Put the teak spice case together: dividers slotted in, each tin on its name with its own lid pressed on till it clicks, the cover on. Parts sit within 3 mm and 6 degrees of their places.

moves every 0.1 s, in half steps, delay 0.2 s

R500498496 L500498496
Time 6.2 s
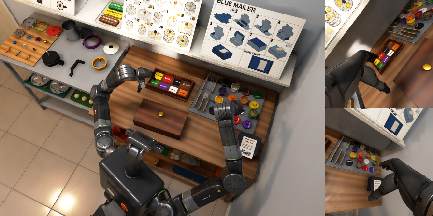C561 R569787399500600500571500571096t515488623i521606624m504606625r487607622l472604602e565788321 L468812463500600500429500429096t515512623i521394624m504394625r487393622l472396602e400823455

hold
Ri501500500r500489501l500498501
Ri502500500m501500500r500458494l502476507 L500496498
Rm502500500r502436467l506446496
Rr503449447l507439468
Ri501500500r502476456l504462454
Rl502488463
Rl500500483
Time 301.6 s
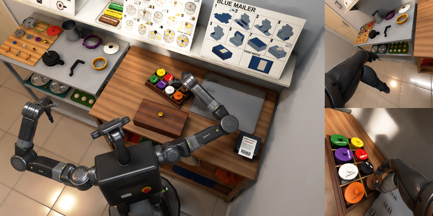C561 R524845483500600505499495600027t515526624i524567625m506568626r490540566l478539560e574816397 L340812422500600500527500404096t515512623i521394624m504394625r487393622l472396602e314823359

hold
hold
R502508498
R502518498
R502524496
R500520498
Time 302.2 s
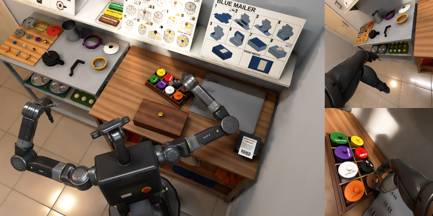C561 R524846483500600505499495600027t515526624i524567625m506568626r490540566l478539560e574816397 L340812422500600500527500404096t515512623i521394624m504394625r487393622l472396602e314823359

R500512498
R500504498
hold
hold
Rt500503500i500497500m500497500
Rt500505500i500495500m500494500
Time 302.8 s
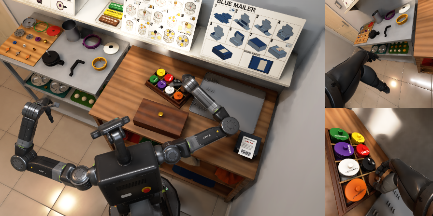C561 R524850483500600505499495600027t515526624i524567625m506568626r490540566l478539560e575817396 L340812422500600500527500404096t515512623i521394624m504394625r487393622l472396602e314823359

Rt500505500i500495500
Rt500505500i500494500m500494500
Rt500504500i500494500m500494500
Rt500504500i500494500m500494500
Rt500504500i500494500m500494500
Rt500505500i500494500m500499500
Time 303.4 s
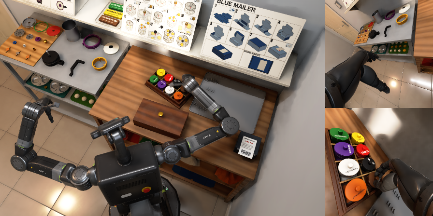C561 R524850483500600505499495600011t515533624i524559626m506559626r490540566l478539560e575817396 L340812422500600500527500404096t515512623i521394624m504394625r487393622l472396602e314823359

Rt499500500i500494500
Rt500505498i499498498m500496498
Rt501508497i498497498m499493497r500500497l501501497
Rt501509497i499498498
Rm500495498
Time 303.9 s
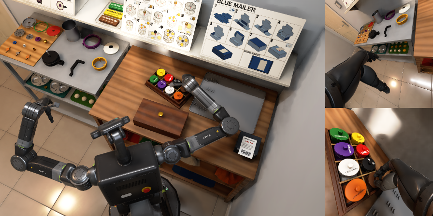C561 R524850483500600505499495600006t515534625i524554626m507557626r490540566l478539560e575817396 L340812422500600500527500404096t515512623i521394624m504394625r487393622l472396602e314823359

Rr500500497l500500498
Rl500500498
hold
Rr500500497l501501498
R500492498
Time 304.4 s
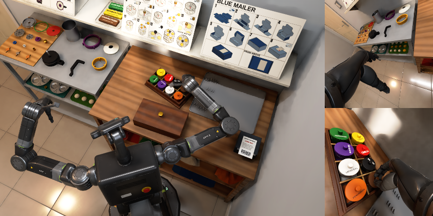C561 R524850483500600505499495600005t516535624i524555626m507556626r490540561l479540555e575817396 L340812422500600500527500404096t515512623i521394624m504394625r487393622l472396602e314823359

R500490496r500501497l500501498
hold
R500496494
R500500496r499501499l500501498
R500502496
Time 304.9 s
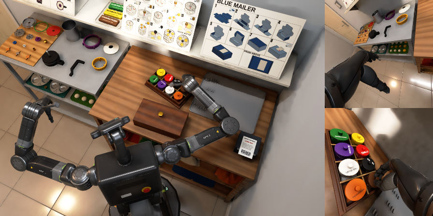C561 R524849482500600505499495600005t516535624i524555626m507556626r491541558l479541553e575817396 L340812422500600500527500404096t515512623i521394624m504394625r487393622l472396602e314823359

R500502498
R500502498
hold
hold
Rt500506498m499496498r500501499
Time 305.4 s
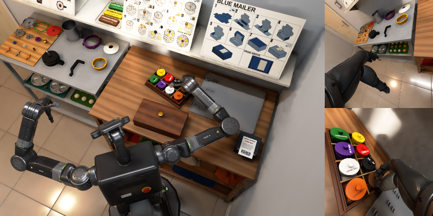C561 R524850482500600505499495600005t516535624i524555626m507556626r490542557l478542551e575817395 L340812422500600500527500404096t515512623i521394624m504394625r487393622l472396602e314823359

Rt500502499i500499499m500498499r500501500
Rt500499500i500501500m500501500r500499500
Rt500499500i500502500r500499500
Rt500498500i500502500m500502500
Rt500498500i500503500m500503500
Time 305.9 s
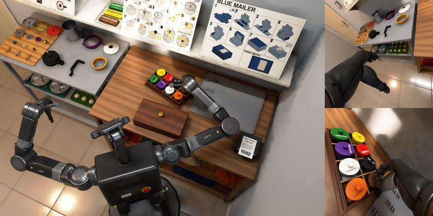C561 R524850482500600505499495600008t516534624i524556626m507557626r490542557l478542551e575817396 L340812422500600500527500404096t515512623i521394624m504394625r487393622l472396602e314823359

Rt500495500i500506500m500507500r500500501l500500501
Rt500492500i500511500m500510500r500499502l500498504
Rt499494500r500499506l500499503
Rr500499504l501498505
Ri499502500m500501500r500500503l500500503
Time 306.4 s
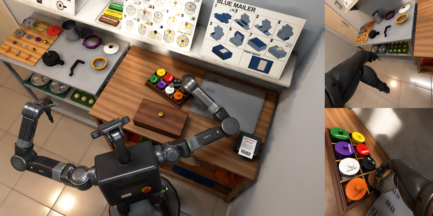C561 R524850482500600505499495600025t516526624i524566625m507567626r490541559l478540554e575817395 L340812422500600500527500404096t515512623i521394624m504394625r487393622l472396602e314823359

Rr500500502l500500503
Rr500500502l500500502
Rr500500502
Rr500500502
Rr500500502l501500501
Rr500500502
hold
Rt500504500i500495500m500494499l500499501
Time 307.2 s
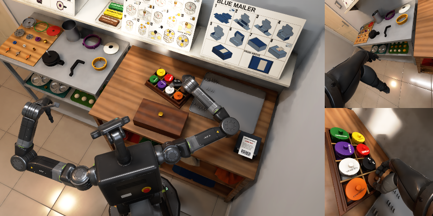C561 R524850482500600505499495600028t515525624i523568625m507568626r490540566l479540559e575817395 L340812422500600500527500404096t515512623i521394624m504394625r487393622l472396602e314823359

hold
Rt500504500i500495500m500494500
Rt500504500i500495500m500496500
Ri500495500m500496500
Rt500503500i500495500m500495500
Rt500504500i500495500m500495500
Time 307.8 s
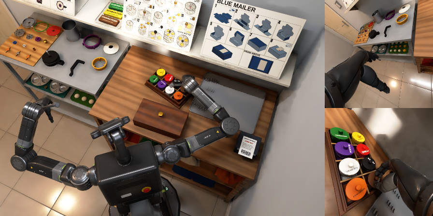C561 R524850482500600505499495600014t515531624i523560626m507560625r490540566l479539560e575817395 L340812422500600500527500404096t515512623i521394624m504394625r487393622l472396602e314823359

Rt500504500i500495500m500495500
Rt500504500i500494500m500495500
Rt500502499i500498499m499499499
Rt500507498i499497498m499497498r500500498l500500498
Rt501512496i499496497m499496497r500500497l501500497
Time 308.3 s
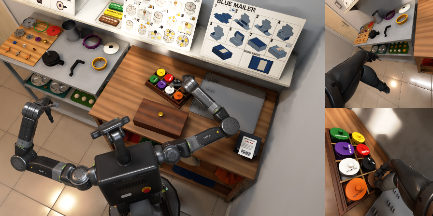C561 R524850482500600505499495600007t515533625i524555626m507555626r490540566l479539560e575817395 L340812422500600500527500404096t515512623i521394624m504394625r487393622l472396602e314823359

Ri499495498
Ri499494498m500495498r500500497l501501497
R500496498r500500497
Rl500500498
Rr500500497l500500498
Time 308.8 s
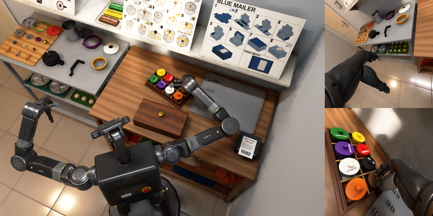C561 R524850482500600505499495600005t515535624i524556625m506555625r490540562l479540556e575817395 L340812422500600500527500404096t515512623i521394624m504394625r487393622l472396602e314823359

hold
R500494498r500501497l500501498
R502490498
R504490498
R504492500i498494498r500501498l500501498
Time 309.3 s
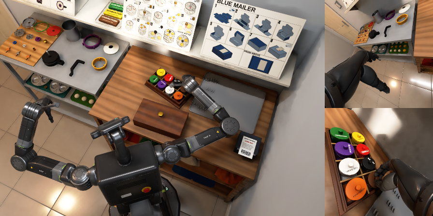C561 R525850482500600505499495600005t515535624i524556625m506555625r490541558l479540553e575817395 L340812422500600500527500404096t515512623i521394624m504394625r487393622l472396602e314823359

R502498500
R500500498
R500502498r499501499
R500502498
hold
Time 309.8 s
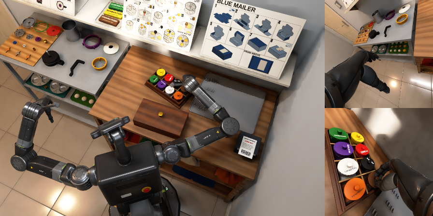C561 R525850482500600505499495600005t515535624i524556625m506555625r490542556l478541551e575818395 L340812422500600500527500404096t515512623i521394624m504394625r487393622l472396602e314823359

hold
hold
Rt501506499i499496499m500497499
Rt500501500i500499500m500499500
Rt500499500i500501500m500501500
R500498498t500499500i500502500m500502500
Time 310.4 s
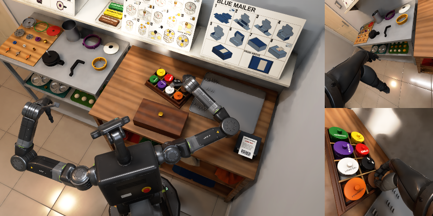C561 R525850482500600505499495600006t515535624i524556626m506555625r490542556l478541551e575818395 L340812422500600500527500404096t515512623i521394624m504394625r487393622l472396602e314823359

Rt500498500i500502500m500503500
Rt500497500i500503500m500503500
Rt500492500i500509500m500510500r500498502l500499502
Ri500509500m500510500r500498506l501498505
Rt500496500r500499505l500499504
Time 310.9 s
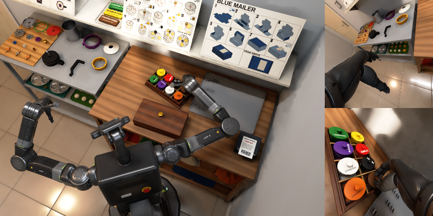C561 R525850482500600505499495600015t515530624i524561626m506560625r490542556l478541551e575818395 L340812422500600500527500404096t515512623i521394624m504394625r487393622l472396602e314823359

Rr500500503
Rr500500502l500500502
Rr500500502
hold
Rr500500502l501500502
Rr500500502
Rr500500502
Rr500500502l500500501
R500496498
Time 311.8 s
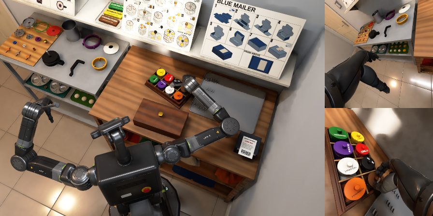C561 R525850482500600505499495600026t515526624i524568626m506568625r490540565l479540558e575818395 L340812422500600500527500404096t515512623i521394624m504394625r487393622l472396602e314823359

R496482498l500499501
R490466496
R466462495
R436470492
R410482491e473466551
R400490489
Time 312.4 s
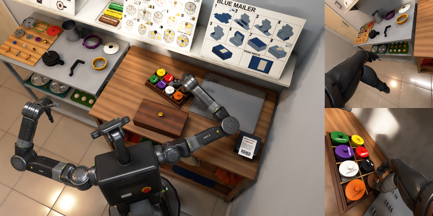C561 R521845482500600505499495600026t515526624i524568626m506568625r490540566l478539560e573814399 L340812422500600500527500404096t515512623i521394624m504394625r487393622l472396602e314823359

R414502490
R436506492
R466508495
hold
hold
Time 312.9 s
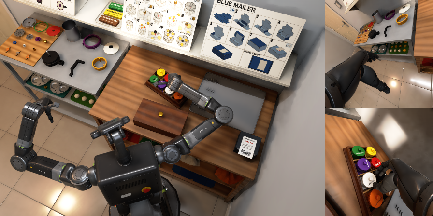C561 R502845481500600505499495600026t515526624i524568626m506568625r490540566l478539560e567808408 L340812422500600500527500404096t515512623i521394624m504394625r487393622l472396602e314823359

hold
hold
R498508498
R498518498
R498524498
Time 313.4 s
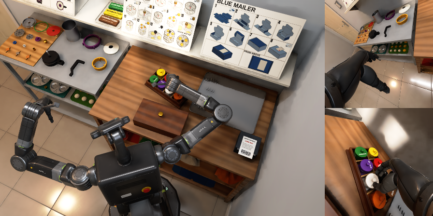C561 R500845481500600505499495600026t515526624i524568626m506568625r490540566l478539560e567807409 L340812422500600500527500404096t515512623i521394624m504394625r487393622l472396602e314823359

R500520498
R500512498
R500504498
hold
hold
